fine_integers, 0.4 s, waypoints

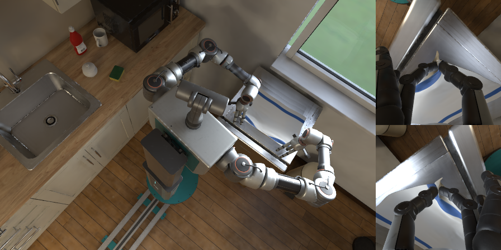R 538 -439 83, 1 0 -100, -94 35 0, 0, tips 0 -9 145, 23 77 145, 0 7 146, -23 77 145. L 483 -51 84, 1 -1 -100, 75 66 0, 0, tips 0 9 145, 23 -87 142, 0 -7 146, -23 -78 145. Base. Camera -297 -183 1454, 33 19 -93, 70 -71 10
53750,-43857,8281,-17919,25727,-18,0,0,-930,14476,2303,7715,14544,0,690,14642,-2303,7715,14544,48271,-5095,8359,12842,28581,-77,0,0,911,14477,2303,-8656,14163,0,-656,14621,-2303,-7774,14526,0,0,0

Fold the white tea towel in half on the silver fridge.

51494,-43711,17205,-17486,26090,53,7,0,2117,12513,2303,7768,14507,0,-3677,11188,-2303,7768,14507,46553,-4817,17162,13812,28229,67,0,0,-2197,12518,2303,-8866,13927,0,3602,11289,-2303,-7826,14527,-14,-5,0
